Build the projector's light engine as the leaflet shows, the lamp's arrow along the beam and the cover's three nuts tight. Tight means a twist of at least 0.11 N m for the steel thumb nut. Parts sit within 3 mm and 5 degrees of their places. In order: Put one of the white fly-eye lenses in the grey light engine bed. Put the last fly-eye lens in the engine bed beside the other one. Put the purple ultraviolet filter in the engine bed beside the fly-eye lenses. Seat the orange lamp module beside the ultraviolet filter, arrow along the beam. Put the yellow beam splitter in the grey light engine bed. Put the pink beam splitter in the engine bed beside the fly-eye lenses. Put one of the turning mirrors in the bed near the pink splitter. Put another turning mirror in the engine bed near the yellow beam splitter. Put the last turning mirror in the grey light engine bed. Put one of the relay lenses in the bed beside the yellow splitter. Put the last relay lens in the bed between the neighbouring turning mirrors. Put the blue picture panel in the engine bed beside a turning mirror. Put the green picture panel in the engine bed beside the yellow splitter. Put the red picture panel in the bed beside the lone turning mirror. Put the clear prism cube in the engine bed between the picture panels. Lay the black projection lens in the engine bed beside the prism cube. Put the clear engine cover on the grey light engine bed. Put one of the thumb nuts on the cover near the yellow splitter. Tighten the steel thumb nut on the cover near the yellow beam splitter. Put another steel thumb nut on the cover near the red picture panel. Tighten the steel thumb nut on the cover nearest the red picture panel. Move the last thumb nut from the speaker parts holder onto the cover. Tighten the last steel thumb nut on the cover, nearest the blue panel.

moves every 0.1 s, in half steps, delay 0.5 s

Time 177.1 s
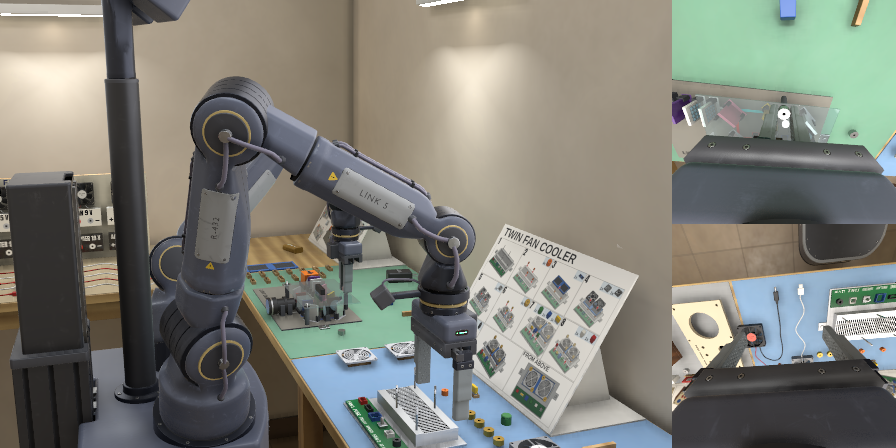C512 R533614487500600500470500595110e465517481 L503638690500600500520500402016e468537634

L499500497500626500500
L499500497500626500500
L498500499498628499500
L498500499498624499500
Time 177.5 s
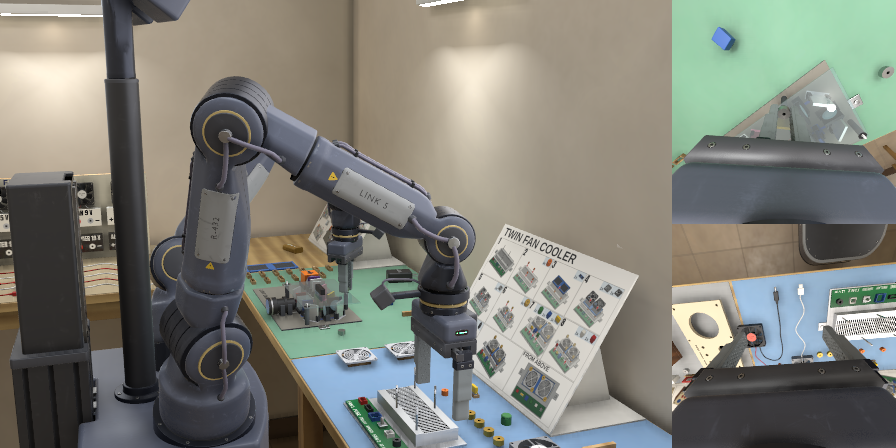C512 R533614487500600500470500595110e465517481 L503638690500600500448500415016e464535638

L498500499500624500500
L498500499500626500500
L500500500500622500500
L500500500500624500500
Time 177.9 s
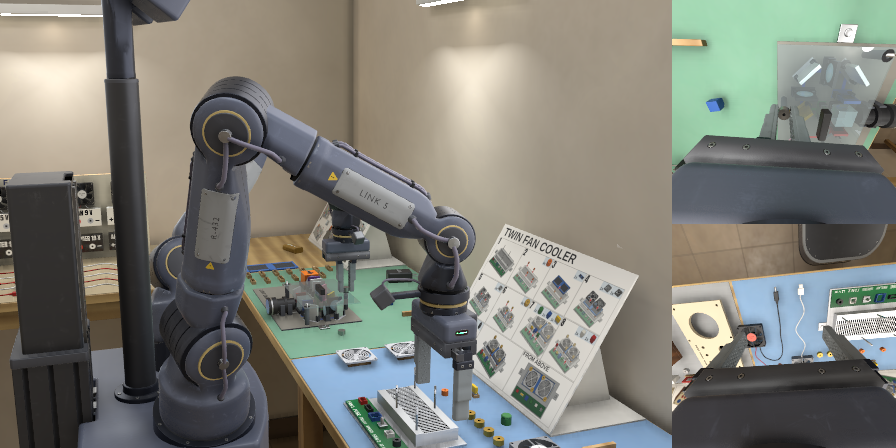C512 R533614487500600500470500595110e465517481 L503638690500600500400500498016e457535645

L501500498501622498500
L501500498501624498500
L501500498498626499500
L499500497498624499500
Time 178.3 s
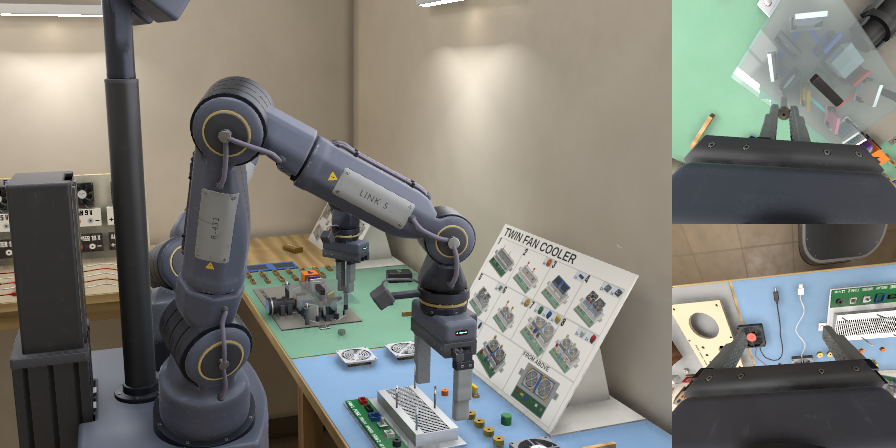C512 R533614487500600500470500595110e465517481 L503638690500600500427500568016e453536648

L499500497499624497500
L499500497499626497500
L499500497500624500500
L499500497500624500500
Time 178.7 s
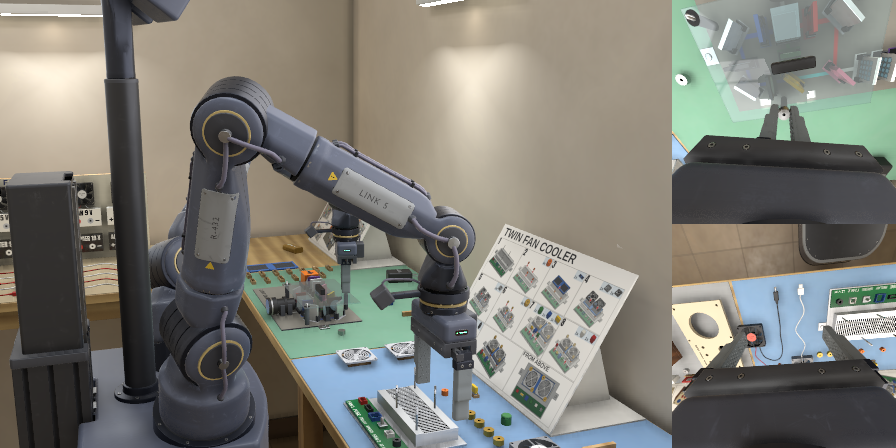C512 R533614487500600500470500595110e465517481 L503638690500600500506500600016e449537652

L499500497500624500500
L499500497500622500515
L499500497498602499511
L499500497498572499500
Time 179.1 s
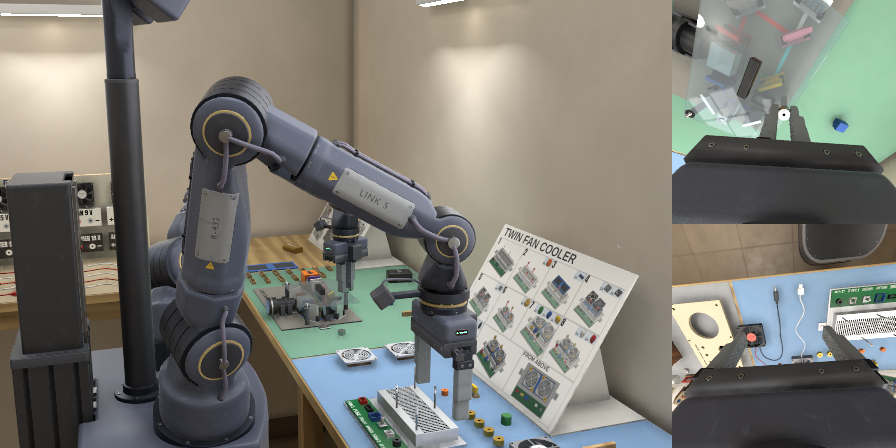C512 R533614487500600500470500595110e465517481 L503638690500600500588500548016e444539657

L499498497500518500500
L498496499500466500500
L498496499500422500500
L498498499500394500500
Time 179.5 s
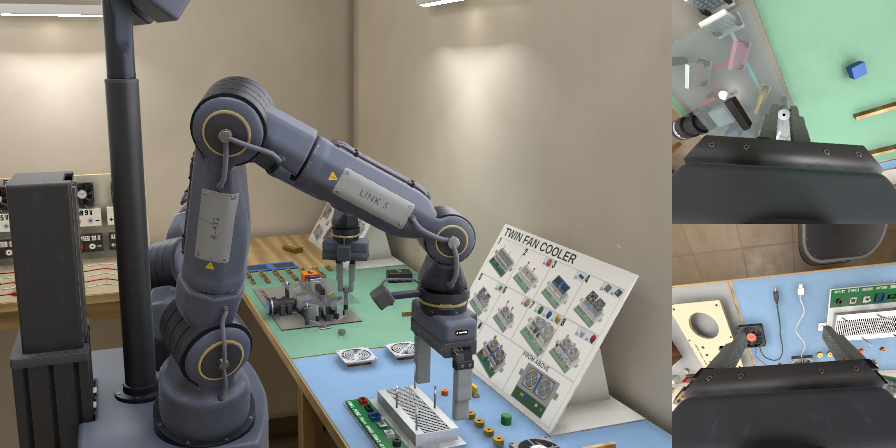C512 R533614487500600500470500595110e465517481 L503638690500600500597500475016e442541660

L498498499500382500500
L499498497500380500500
L498498499500382500500
L498498499500380500500
